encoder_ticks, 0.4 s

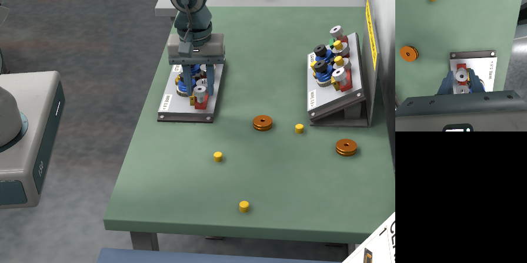R joints -51 36 -41 119 38 38 82, 477 139 61, 1 0 -100, -99 12 -1, 33. Torso joints 574. Base. Camera 502 -984 790, -3 80 -60, 100 -2 -7
1464,2454,1584,3397,2476,2484,2985,33,574,0,0,2048

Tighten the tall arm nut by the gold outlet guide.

1592,2407,1748,3398,2326,2437,2470,33,575,0,0,2048
